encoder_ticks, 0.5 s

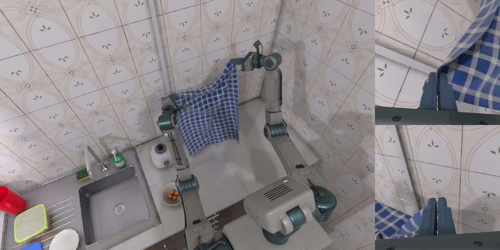R joints 78 17 75 47 -88 -17, 806 -292 1543, 81 50 -31, 53 -85 0, 2. L joints 62 -11 91 18 -76 -80, 803 56 1454, 86 -48 -18, -34 -27 -90, 2. Torso joints 857. Camera -10 277 2236, 60 -20 -77, -41 -91 -8
2938,2245,2905,2585,1050,1855,2,2752,1920,3079,2256,1180,1138,2,857

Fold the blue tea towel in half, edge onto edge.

2970,2303,2820,2591,1080,1815,2,2927,1909,2916,2222,1135,1032,0,857
